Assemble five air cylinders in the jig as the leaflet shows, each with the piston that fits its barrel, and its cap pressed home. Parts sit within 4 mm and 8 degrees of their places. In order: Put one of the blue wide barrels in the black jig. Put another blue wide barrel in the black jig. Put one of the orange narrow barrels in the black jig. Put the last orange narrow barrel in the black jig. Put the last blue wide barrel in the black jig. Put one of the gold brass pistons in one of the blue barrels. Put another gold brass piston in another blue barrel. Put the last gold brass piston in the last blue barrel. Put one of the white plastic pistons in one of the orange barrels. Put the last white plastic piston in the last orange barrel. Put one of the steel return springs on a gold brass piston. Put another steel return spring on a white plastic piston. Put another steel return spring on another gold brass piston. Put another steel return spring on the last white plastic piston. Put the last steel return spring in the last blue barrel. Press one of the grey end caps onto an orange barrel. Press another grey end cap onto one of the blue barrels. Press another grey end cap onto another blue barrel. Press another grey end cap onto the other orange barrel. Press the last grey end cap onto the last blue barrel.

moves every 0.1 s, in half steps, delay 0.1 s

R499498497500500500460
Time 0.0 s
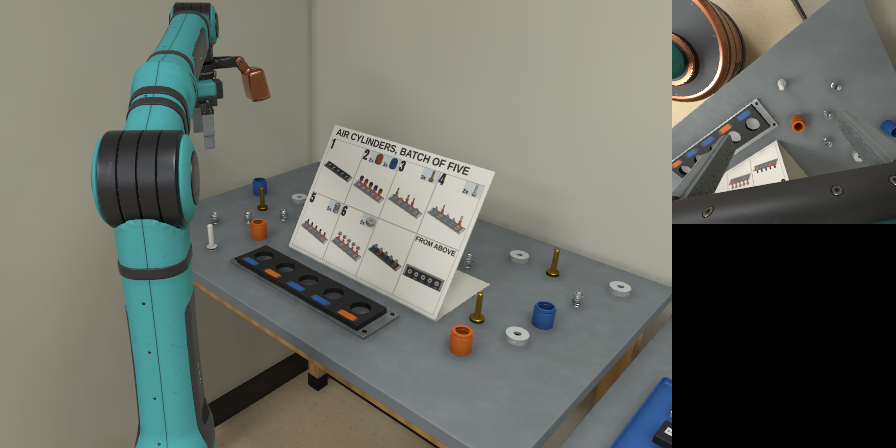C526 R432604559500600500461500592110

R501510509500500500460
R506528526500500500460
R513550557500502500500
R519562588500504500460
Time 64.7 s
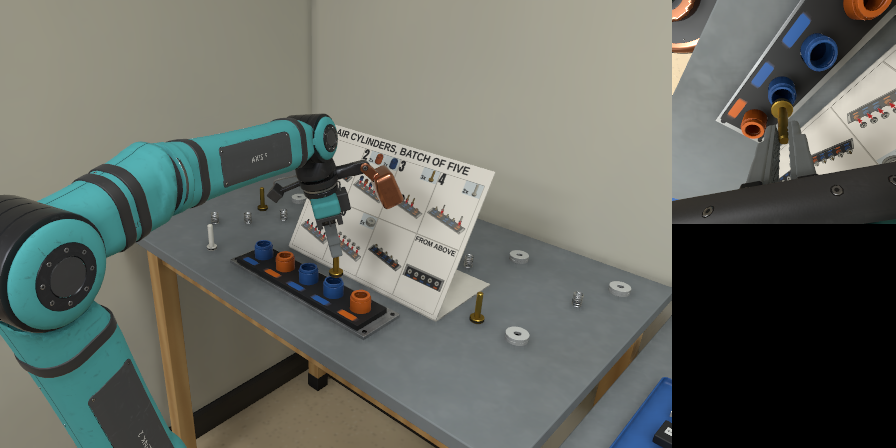C526 R503641503521598503486500599011

hold
R496502498
R494508497
R494522497
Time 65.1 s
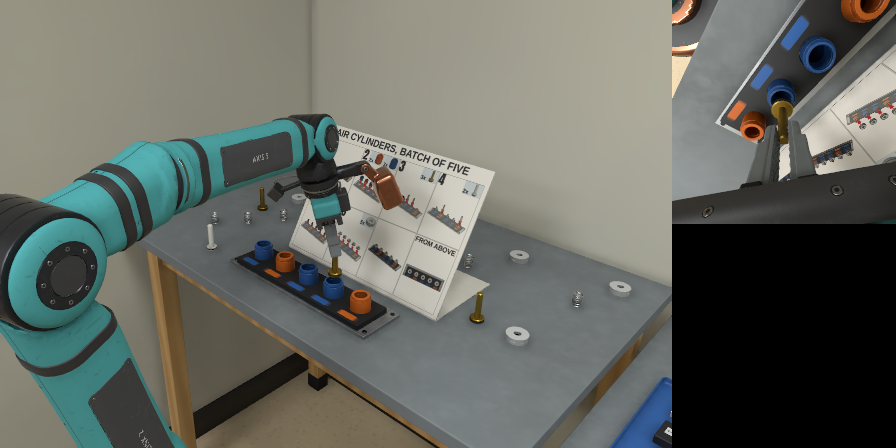C526 R503642504520598503487500599011

R494532497
R496540500
R496542502
R498544502
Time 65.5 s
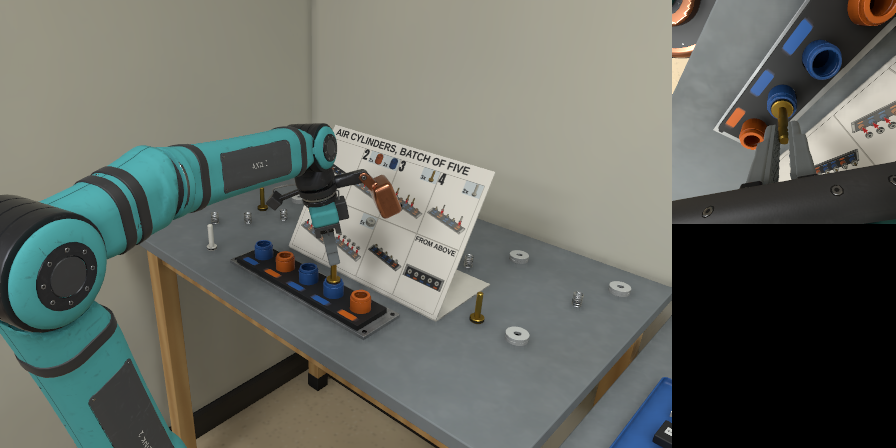C526 R502647503520598503487500599011

R498540500
R498526500
hold
R498500500
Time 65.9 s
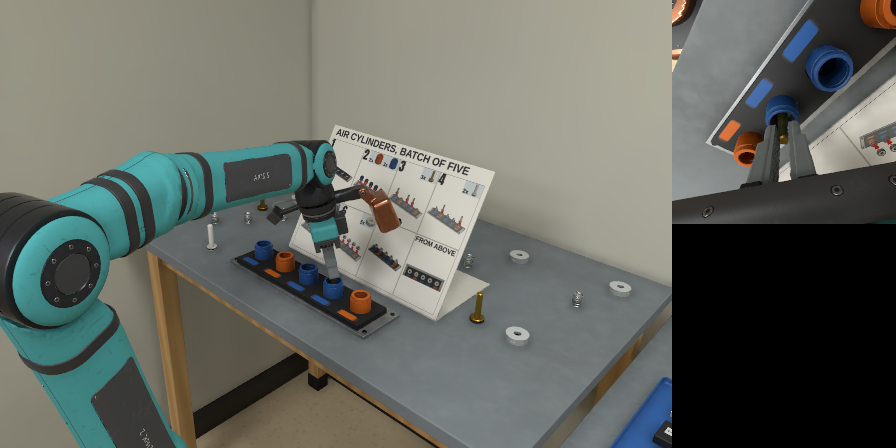C526 R502654504520598503486500599011

hold
hold
R498500498500500500517
hold
hold
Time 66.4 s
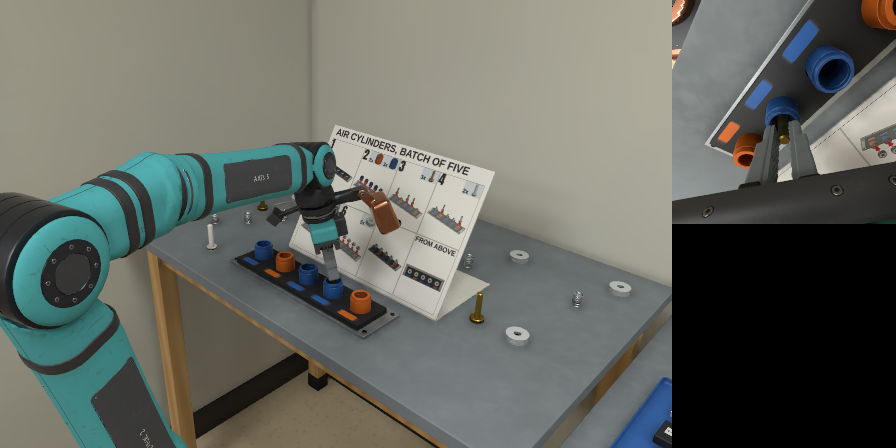C526 R502654504520598503486500599024

hold
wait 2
R498474500
R500452498
R511442491500504502500
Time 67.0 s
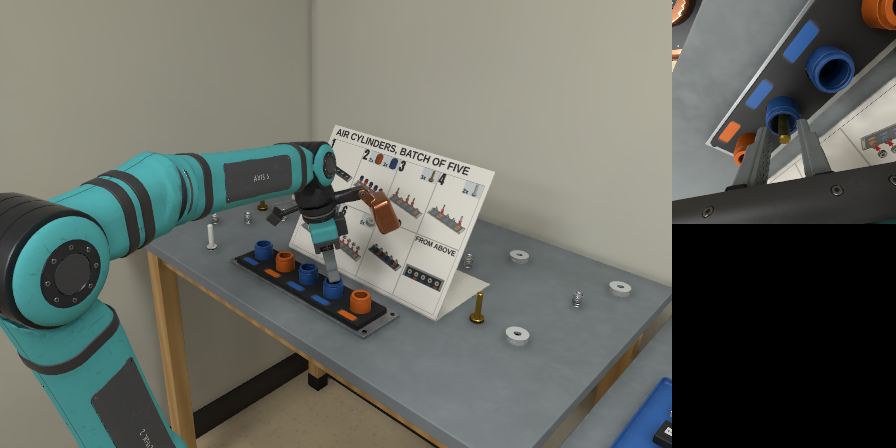C526 R502653504520598503486500599028

R528452481499508506500
R560470466499516512500
R585480452498524516500
R605486442498528520500
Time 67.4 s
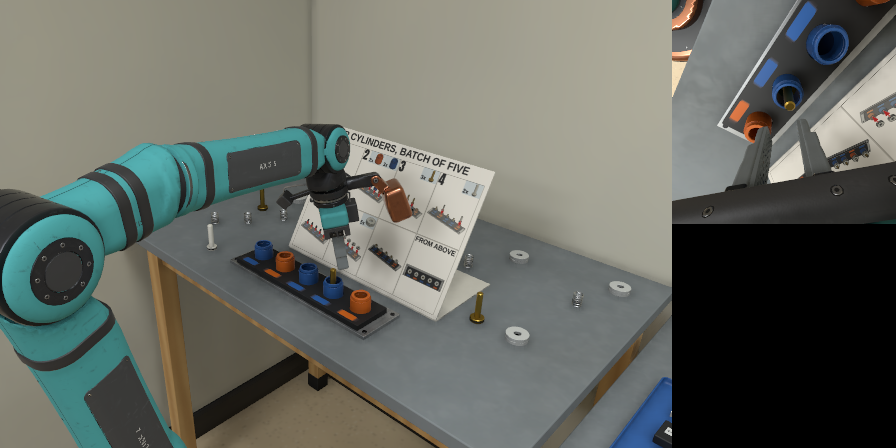C526 R508645500516599502492499600028

R611488441499530520500
R612494442500528522500
R614498446501528522500
R616502447502526524500
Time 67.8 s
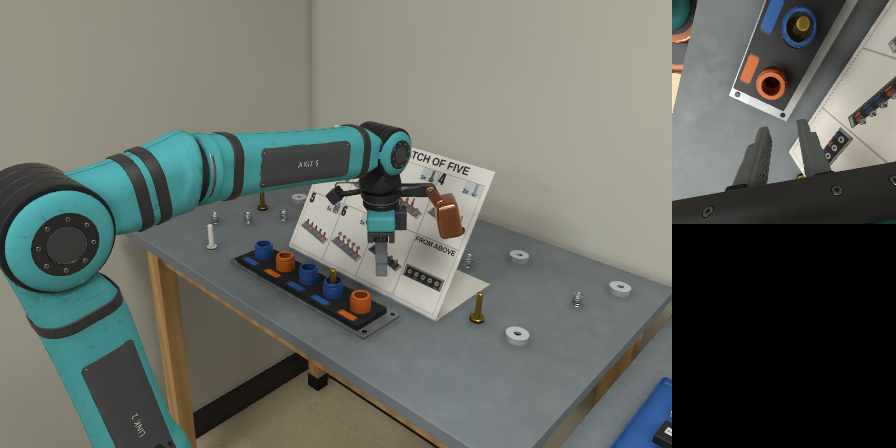C526 R527644491504600500509499600028

R619502451503524524500
R621502454503524524500
R621502460504522524500
R621508471505524523500
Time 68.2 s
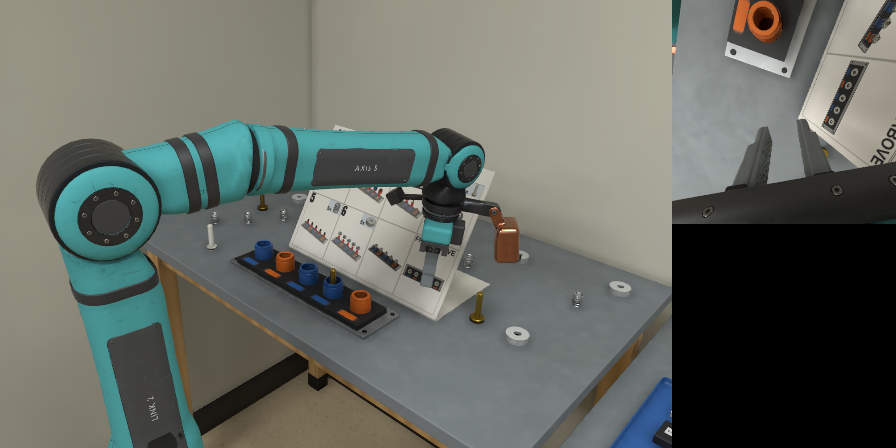C526 R547644483489599503523499597028

R614512487506522523500
R596516511505520519500
R573516532504514513500
R545520546503508508500
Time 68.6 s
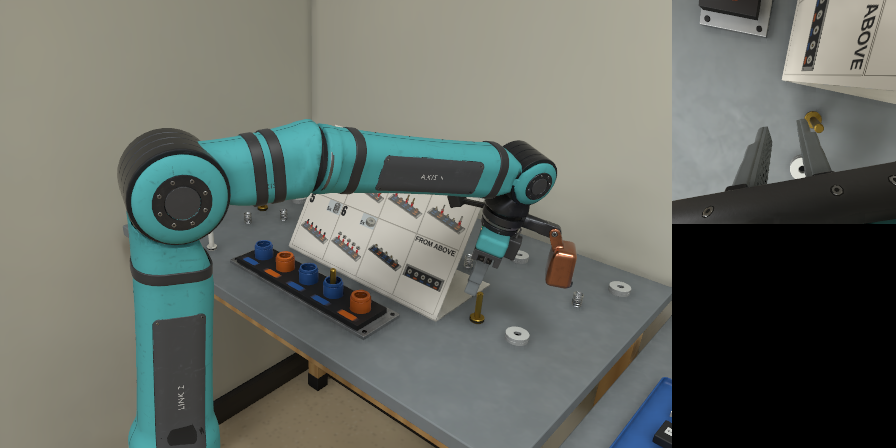C526 R566646482477597509536500593028

R525522546
R510518533
R504508516502500499500
hold
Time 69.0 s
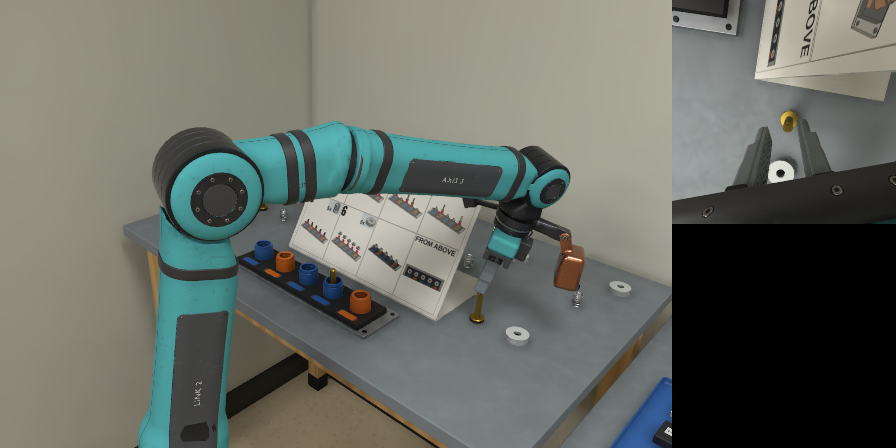C526 R570650489475596510538501593028

R499498498
hold
R497500499
R498514501
R497528503
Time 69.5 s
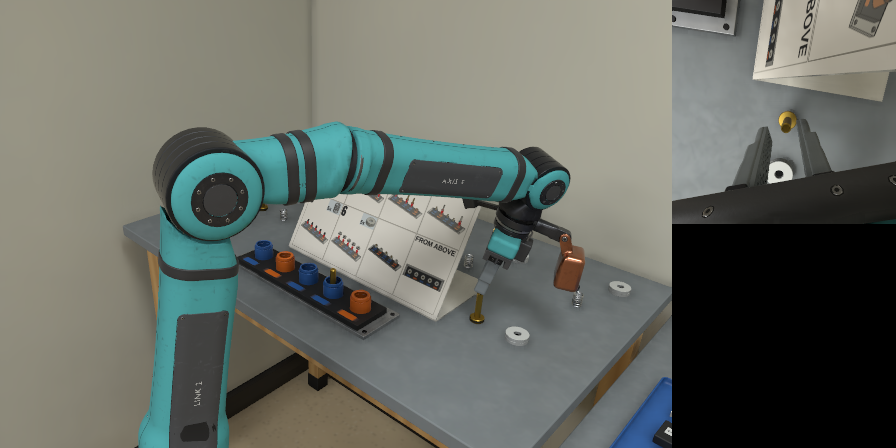C526 R570650489475596511538500593028

R499538503
R498534501
R497522499
hold
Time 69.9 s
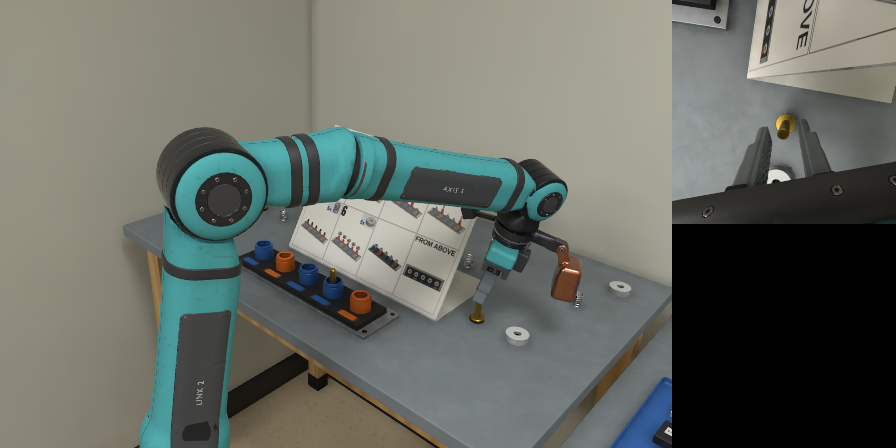C526 R570656489475596510538500593028

hold
hold
R500498500500500500478
hold
hold
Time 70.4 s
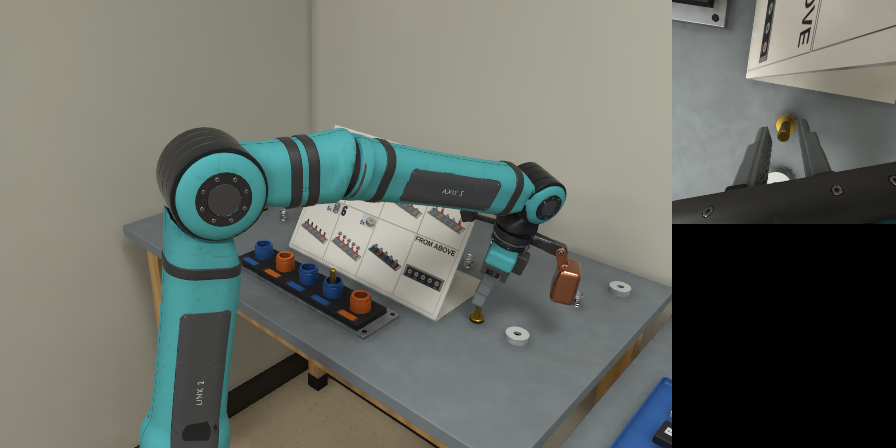C526 R570657489475596511538500593020

hold
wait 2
R496482495
R492466490
R482452481500502500500
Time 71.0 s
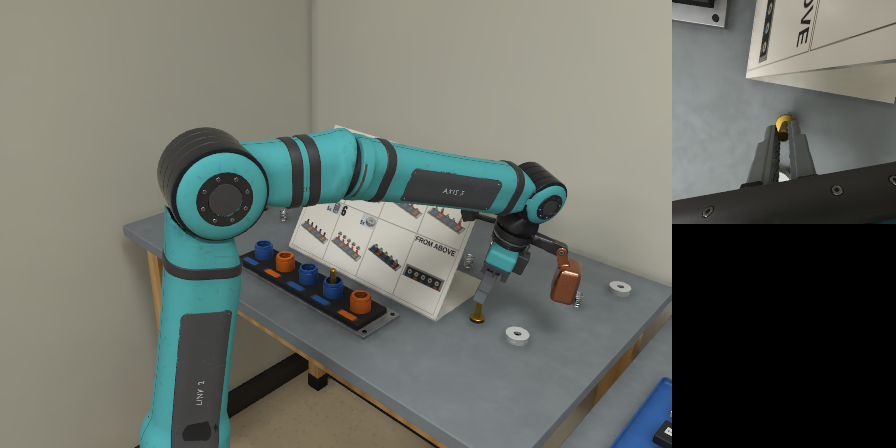C526 R570656489474596510538500593011

R471446473
R456446467500502500500
R445446467499502498500
R437450475
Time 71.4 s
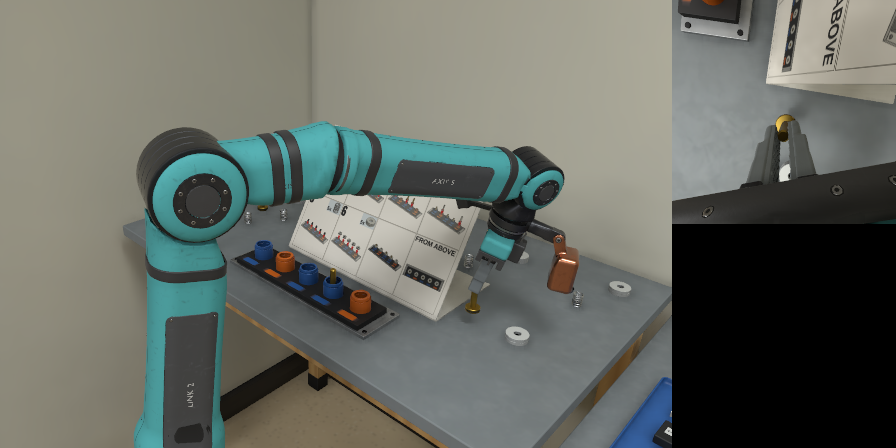C526 R565648485475596511539500592011

R434454485
R431462499
R426468514499500498500
R416476533
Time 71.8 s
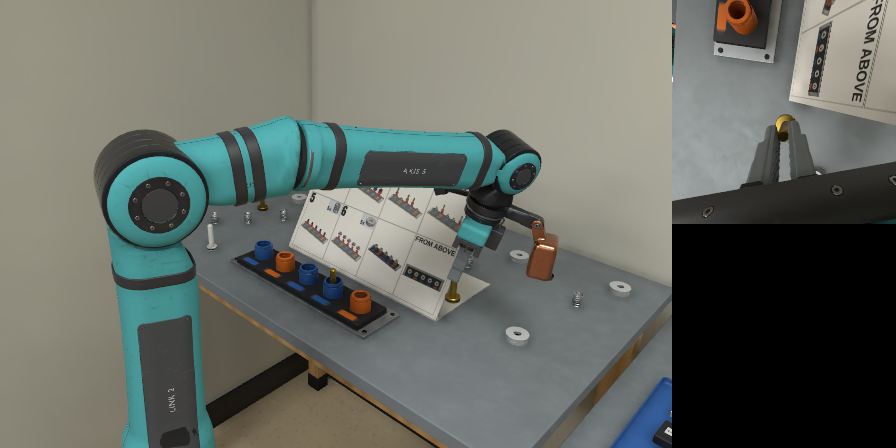C526 R554641483476596511539500592011

R403482549499502498500
R389490563
R382496571500502500500
R382496576500502500500
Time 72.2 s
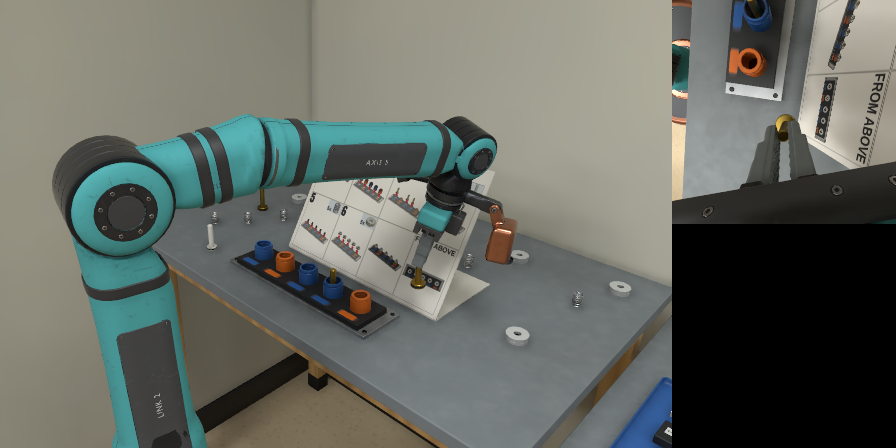C526 R538638491477597510540500592011

R383496578
R385496577
R386498575503500503500
R383498568503498503500
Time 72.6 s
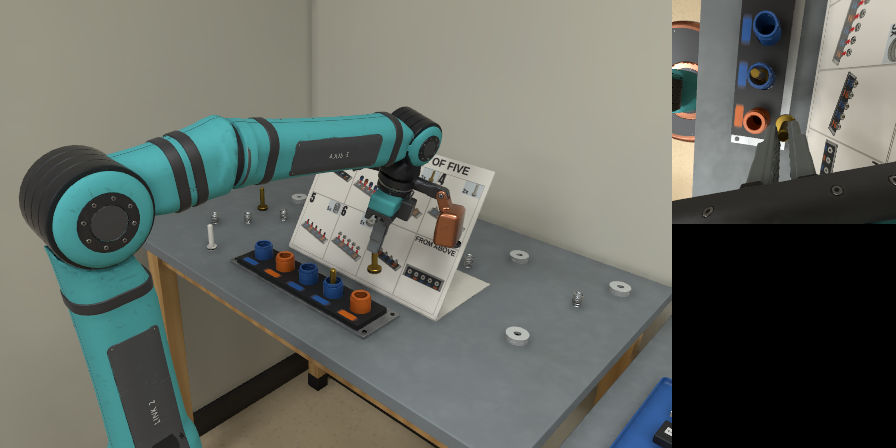C526 R519638504478597509541501591011

R382498560
R384502550502496504500
R390506538502496506500
R411512525
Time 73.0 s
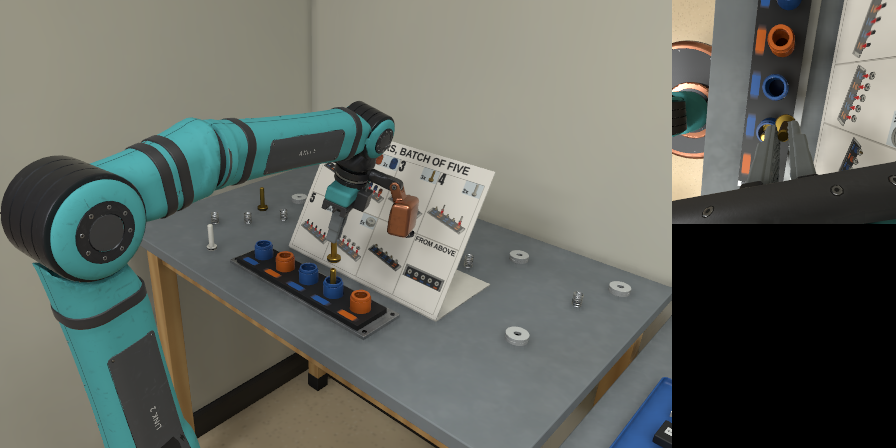C526 R499639514477597510539500592011

R437516514
R465514505
hold
hold
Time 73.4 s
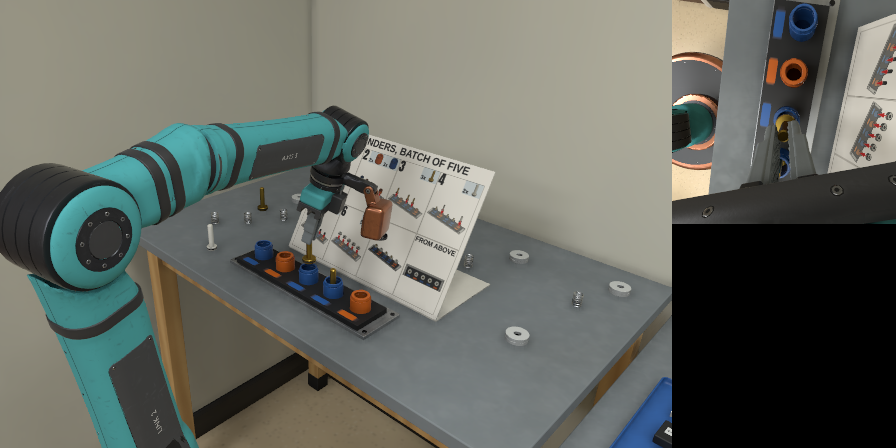C526 R489641517475596510538500592011

R499498498
hold
R499500498
R499514498
R499530498
R499544498
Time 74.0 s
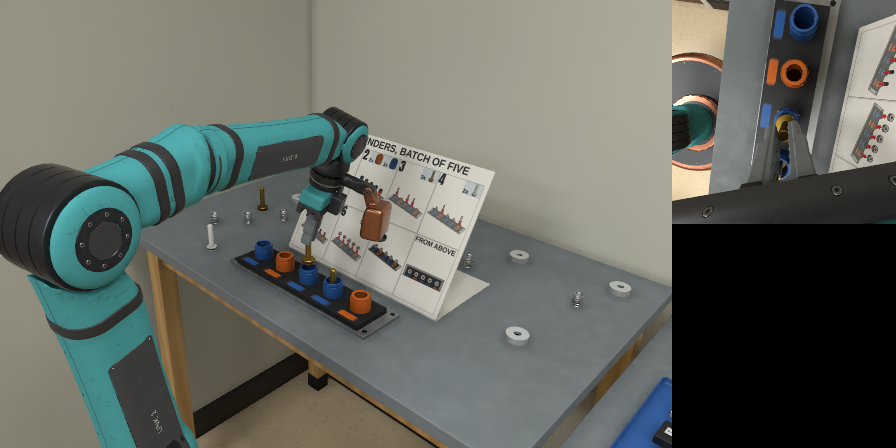C526 R489642517474596510538500592011

R499548496
R499548496
R499544496
R497530499
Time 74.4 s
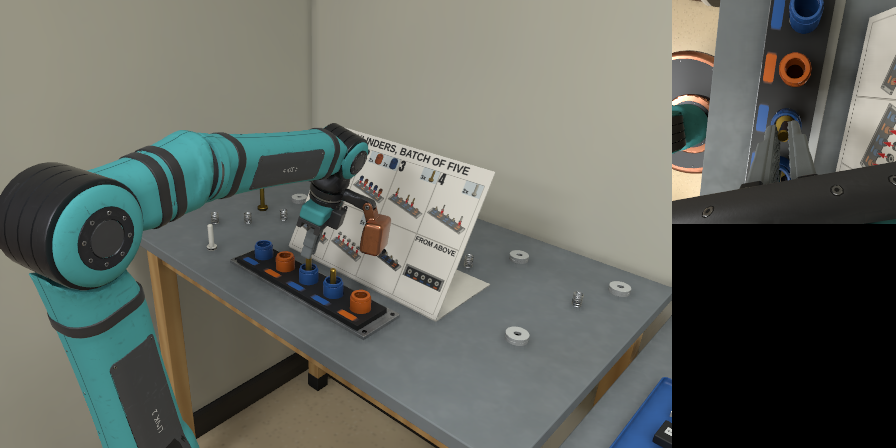C526 R489650516474596510538500592011

hold
hold
hold
R500502500500498500517
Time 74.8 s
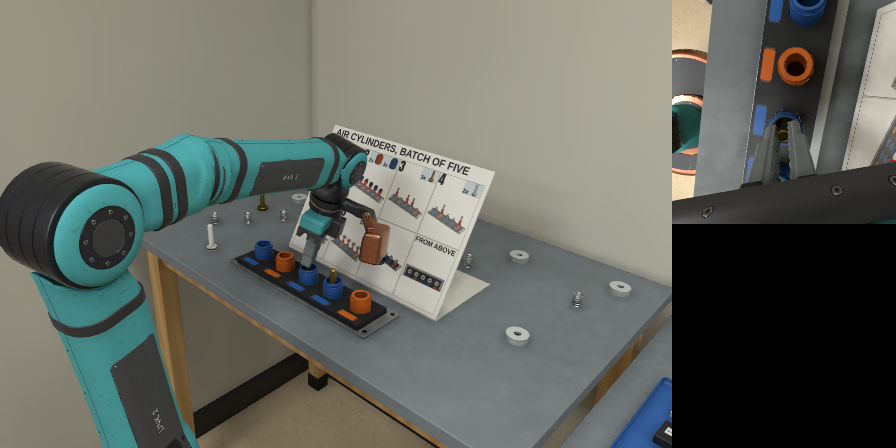C526 R489654516475596510538500592011

hold
hold
hold
hold
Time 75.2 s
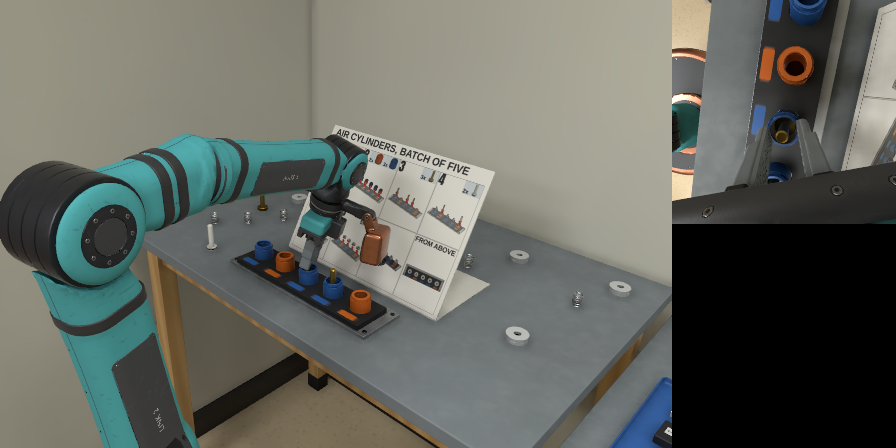C526 R489654517474596510538500593028

hold
R499474498
R498452501
R490440514499502498500
R479450531498502494500
